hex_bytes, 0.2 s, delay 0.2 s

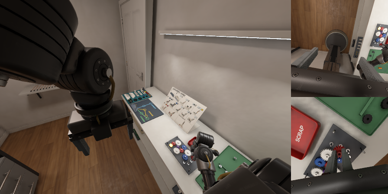R 339 724 321, 0 100 0, -24 0 -97, 13. L -102 263 157, 0 100 0, 92 0 39, 110. Base. Head -23 34. Camera 800, 0 57 82, 100 0 0

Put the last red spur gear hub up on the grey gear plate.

74D853870803805815FFF800800800800800800000800800800800800
